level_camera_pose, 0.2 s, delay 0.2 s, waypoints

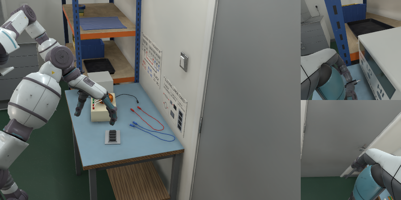R -179 670 1087, 0 100 0, 97 0 -24, 119, tips 21 -13 152, 30 130 154, 6 130 155. L -451 1146 2196, 38 92 12, 35 -2 -93, 0, tips 25 -43 135, 27 -69 135, 9 -56 79. Base. Camera 1974, 2 48 88, 100 -4 0
R455668522500600500597500476119t500500500i500500500m500500500 L387787799538592512535498407000t500500500i500500500m500500500 B500500500

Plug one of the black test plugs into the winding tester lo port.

L388785799530595510536498407000t502492497i502509494 B499501500
